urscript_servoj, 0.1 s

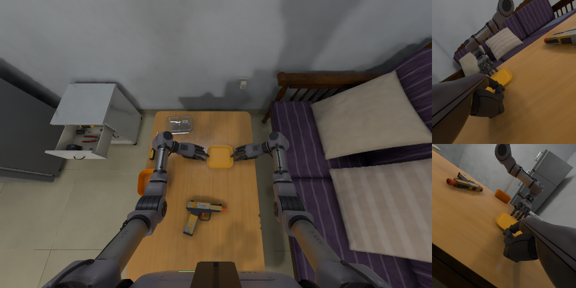R joints 20 7 66 58 -95 -94, 447 -176 151, -9 25 -96, -4 97 26, 25, tips 28 81 93, 26 107 124, 5 135 117, -16 106 122, -40 102 103. L joints 20 2 66 54 -94 -92, 449 131 151, -9 -26 -96, 4 96 -26, 24, tips 28 -81 93, 26 -107 124, 5 -134 117, -16 -106 122, -40 -102 103. Torso joints 200. Base. Head 0 69. Camera 216 0 989, 36 0 -93, 0 -100 0
servoj([0.3448, 0.1264, 1.1456, 1.0152, -1.6557, -1.6392]) # right
rq_move(190) # right
set_thumb([0.028, 0.081, 0.093]) # right
set_index([0.026, 0.107, 0.124]) # right
set_middle([0.005, 0.135, 0.117]) # right
set_ring([-0.016, 0.106, 0.122]) # right
set_little([-0.040, 0.102, 0.103]) # right
servoj([0.3448, 0.0385, 1.1564, 0.9406, -1.6399, -1.6119]) # left
rq_move(191) # left
set_thumb([0.028, -0.081, 0.093]) # left
set_index([0.026, -0.107, 0.124]) # left
set_middle([0.005, -0.134, 0.117]) # left
set_ring([-0.016, -0.106, 0.122]) # left
set_little([-0.040, -0.102, 0.103]) # left
set_torso([0.200])
set_base([0.000, 0.000, 0.0000])
set_head([0.0023, 1.2000])

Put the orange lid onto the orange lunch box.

servoj([0.3507, 0.1252, 1.1225, 1.0124, -1.6470, -1.6537]) # right
rq_move(197) # right
set_thumb([0.028, 0.083, 0.090]) # right
set_index([0.026, 0.105, 0.124]) # right
set_middle([0.005, 0.134, 0.117]) # right
servoj([0.3505, 0.0382, 1.1313, 0.9388, -1.6278, -1.6274]) # left
rq_move(198) # left
set_thumb([0.029, -0.083, 0.090]) # left
set_index([0.026, -0.105, 0.124]) # left
set_head([0.0033, 1.2000])
